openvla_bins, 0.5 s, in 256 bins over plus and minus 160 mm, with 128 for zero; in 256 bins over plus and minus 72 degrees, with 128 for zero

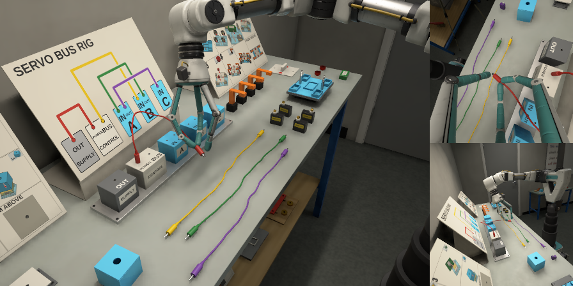R -46 4 842, 4 98 18, -75 -9 66, 20, tips 0 -36 200, 7 1 195, -7 1 195. Base. Camera 610, -1 -82 -57

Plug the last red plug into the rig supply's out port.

77 130 94 152 92 156 25 128 128 128 128 128 128 128 128 128 128 128 128
